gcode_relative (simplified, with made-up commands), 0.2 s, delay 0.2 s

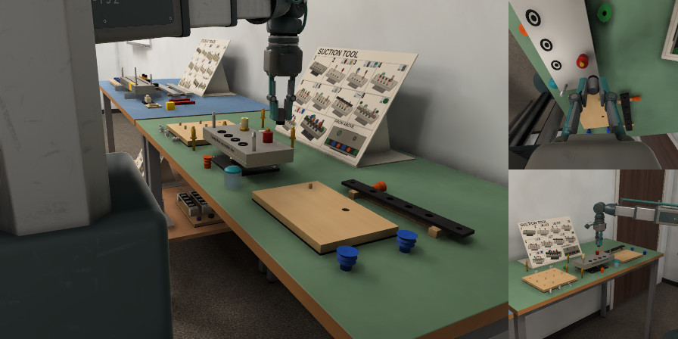R 401 -555 941, -1 0 -100, -14 -99 0, 18. Base. Camera -391 -135 1109, 86 -39 -32, -41 -91 2

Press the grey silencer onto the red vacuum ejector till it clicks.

G91 G1 X1.5 Y1.9 Z-3.0 A0.0 B0.0 C0.0 S8.4
